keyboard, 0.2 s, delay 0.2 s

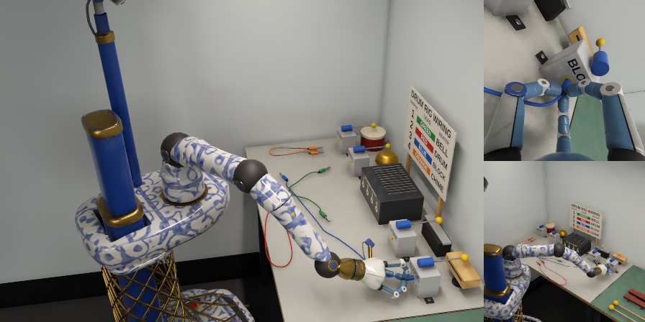R 404 1143 1144, 92 37 10, 28 -45 -85, 9, tips 0 -14 132, 10 6 131, -11 5 132. Base. Camera 1188, -3 53 85, 100 6 0

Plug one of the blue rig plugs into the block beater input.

> a3 f1 x9 middle -1 0 0 B 0 0 0.1
